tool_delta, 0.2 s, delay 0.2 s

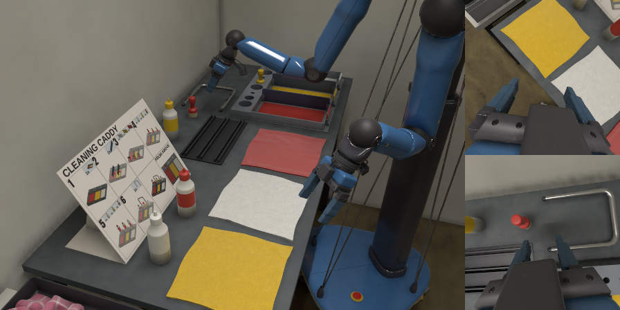R -84 765 1640, -42 90 11, 25 0 97, 52. L 209 729 852, -47 86 -17, -34 0 94, 94. Base. Camera 1708, 0 56 83, 100 0 0

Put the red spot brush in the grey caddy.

R533455530504499492500 L500500500
